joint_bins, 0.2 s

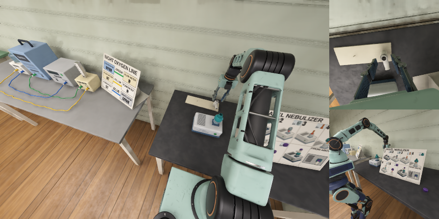R joints 1 56 -2 64 2 60 -11, 667 -26 98, 0 0 -100, 14 -99 0, 49. Torso joints 379. Base. Camera -9 159 708, 58 20 -79, 32 -95 0

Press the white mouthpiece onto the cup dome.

128 133 128 128 128 123 128 92 128 128 128 128
